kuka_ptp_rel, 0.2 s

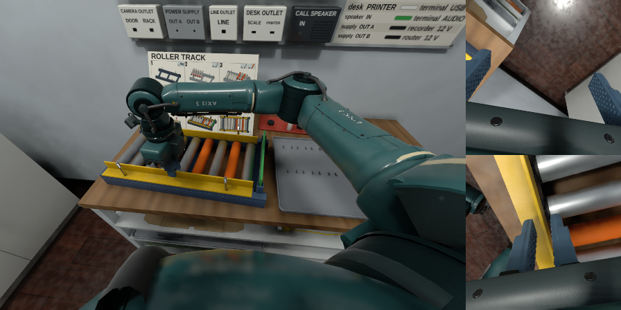R joints 86 16 -86 91 -94 93 20, 452 -13 88, 0 0 -100, 81 -58 0, 18. L joints -25 131 30 98 126 -84 25, 433 341 256, 0 0 -100, 0 100 0, 110. Torso joints 325. Base. Head -24 45. Camera 103 -33 455, 64 -29 -71, -41 -91 0

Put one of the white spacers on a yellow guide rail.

R: PTP_REL {A1 2.55, A2 1.43, A3 2.01, A4 0.71, A5 2.64, A6 2.90, A7 3.84}
R: GRIP(30.6)
